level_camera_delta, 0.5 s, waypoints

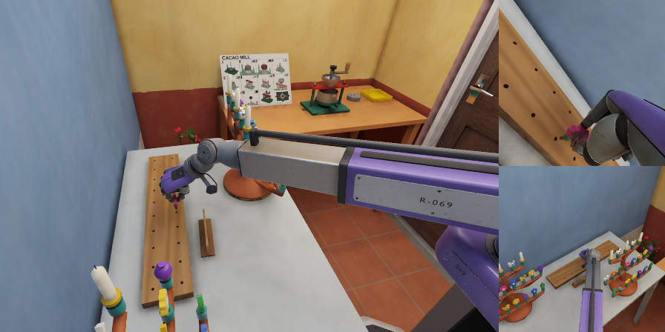R -206 582 600, -11 95 29, -96 -3 -27, 0, tips 16 41 122, 16 60 122, 7 35 80, -8 28 67, -17 30 59. Base. Camera 1468, 2 60 80, 100 -4 0

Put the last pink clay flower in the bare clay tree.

R570414489500500500501t502517493i502488497m500499494r500501496l500501499 B500500500
